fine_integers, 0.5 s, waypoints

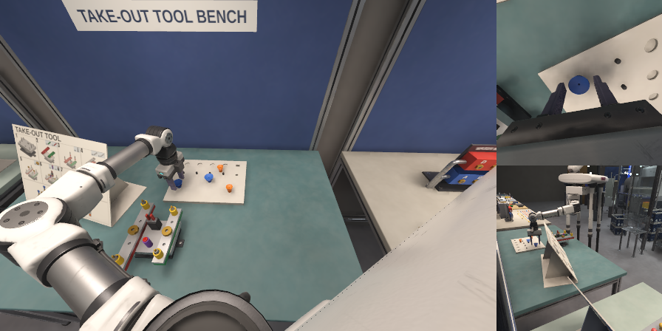R 820 -32 47, 0 0 -100, 73 -68 0, 53. Base. Camera 242 -40 628, 62 -35 -70, -49 -87 0
81995,-3238,4703,-28806,-12458,-22,5252,0,0,0

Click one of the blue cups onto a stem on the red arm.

81978,-3244,4178,-28839,-12460,21,1252,15,38,1
